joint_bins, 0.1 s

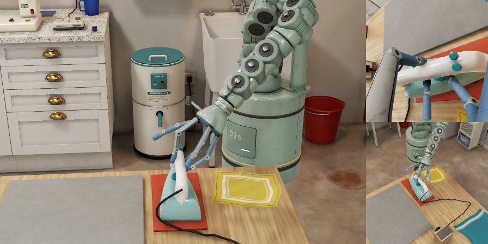R joints -23 9 -30 32 -35 -1 -51, 568 85 138, 70 -25 -67, -56 38 -73, 25, tips 0 -11 191, 126 -41 175, 13 17 194, -14 19 195, -126 -41 175. Torso joints 217. Camera 1716 1118 972, -68 -60 -42, -66 75 -1

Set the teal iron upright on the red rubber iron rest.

128 129 127 128 130 128 129 10 128 128 128 128 128 128 128 128 128 128 128 128 128 128 128 128
